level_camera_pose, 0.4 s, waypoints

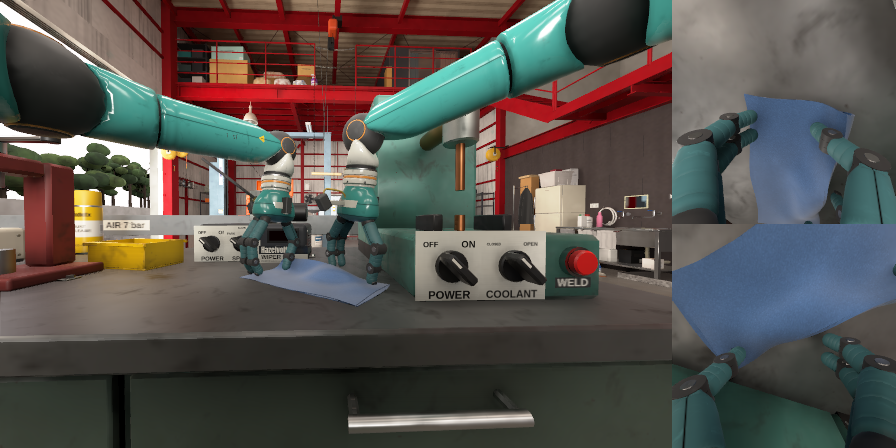R 31 86 418, -7 99 10, -56 -12 82, 85, tips 0 -52 146, 12 50 147, -12 50 147. L -128 89 450, -5 100 -7, 60 8 80, 58, tips 0 38 145, 12 -37 146, -12 -37 146. Camera 930, 0 2 100, 100 0 0
R508522354493599510444488582085t500500500i500500500m500500500 L468522362495600493560508580058t500500500i500500500m500500500

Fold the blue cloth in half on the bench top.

R508523355493599510444487582086t500500501m500501500 L468524363501600500560499580054t500498500i500502500m500502500
